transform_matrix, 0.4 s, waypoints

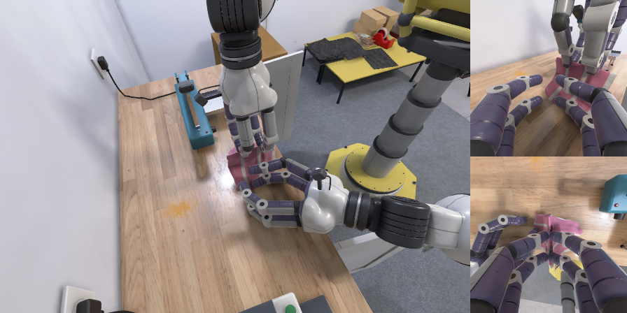R 884 -169 971, 5 14 -99, -33 -93 -15, 0, tips 29 -11 236, 29 14 235, -29 11 235, -29 -13 235. L 942 -103 906, 40 -88 -24, -91 -40 -4, 28, tips 29 27 234, 29 -27 235, -29 -27 235, -29 27 235. Camera 1152 144 1469, -34 -51 -79, -76 64 -8
right matrix: 0.942 -0.332 0.047 0.884 -0.335 -0.931 0.142 -0.169 -0.004 -0.150 -0.989 0.971; gripper: 0.000; thumb: 0.029 -0.011 0.236; index: 0.029 0.014 0.235; middle: -0.029 0.011 0.235; ring: -0.029 -0.013 0.235
left matrix: 0.058 -0.914 0.401 0.942 -0.234 -0.403 -0.885 -0.103 0.970 -0.043 -0.237 0.906; gripper: 0.028; thumb: 0.029 0.027 0.234; index: 0.029 -0.027 0.235; middle: -0.029 -0.027 0.235; ring: -0.029 0.027 0.235

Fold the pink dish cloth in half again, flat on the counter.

right matrix: 0.942 -0.333 0.042 0.892 -0.336 -0.935 0.113 -0.151 0.001 -0.121 -0.993 0.952; thumb: 0.030 0.021 0.219; index: 0.029 -0.030 0.211; middle: -0.029 -0.031 0.211; ring: -0.029 0.030 0.211
left matrix: 0.066 -0.887 0.458 0.956 -0.237 -0.460 -0.856 -0.061 0.969 -0.052 -0.241 0.904; index: 0.029 -0.027 0.234; ring: -0.029 0.027 0.234
